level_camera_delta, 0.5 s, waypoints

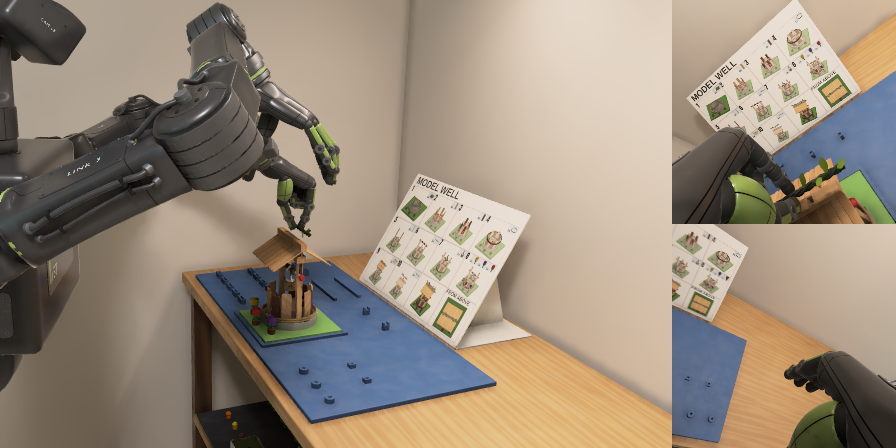R -60 209 1034, 0 100 0, 99 0 15, 96, tips 15 -12 123, 21 106 124, 4 106 125, -13 107 122, -28 104 102. L -61 369 1353, 4 100 3, -89 5 -45, 0, tips 15 -38 124, 16 -56 125, 7 -45 66, -10 -42 59, -21 -40 54. Base. Camera 601, 1 26 96, 100 -4 0

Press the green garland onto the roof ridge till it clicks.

R500500500t500500500 L489505519500500500500t502494499i501506498m500501501r500500500l500500500 B500500500
